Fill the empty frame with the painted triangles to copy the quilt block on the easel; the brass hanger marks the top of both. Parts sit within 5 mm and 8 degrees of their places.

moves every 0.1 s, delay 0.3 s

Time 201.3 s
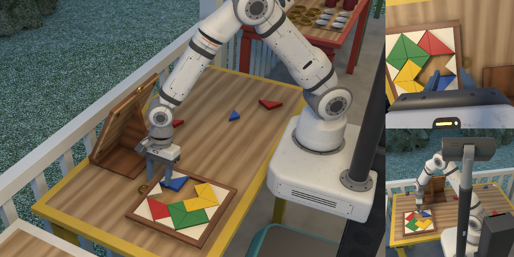C537 R474726489491599489413498550049e536594507

R520500543501510499500
R518500544501509499500
R515501543501509499500
R512501542501510499500
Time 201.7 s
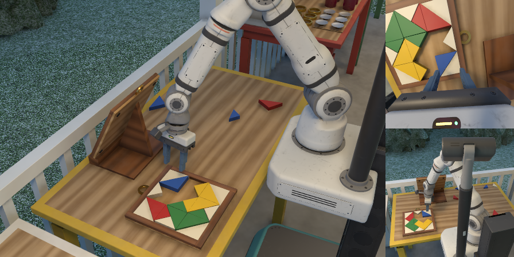C537 R485725505491599492421498561049e543589515

R511501543501510499500
R512500544501509499500
R511499545502509499500
R509499545502509499500
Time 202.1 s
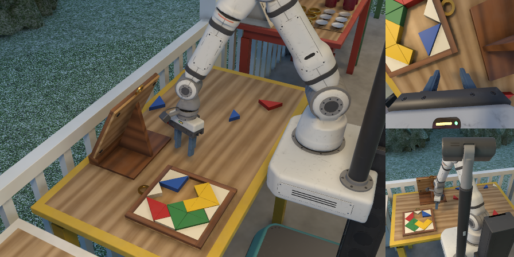C537 R493725526491599494432498573049e547586526

R509500546501509499500
R509500548501509499500
R508499549501509499500
R507499548501509499500
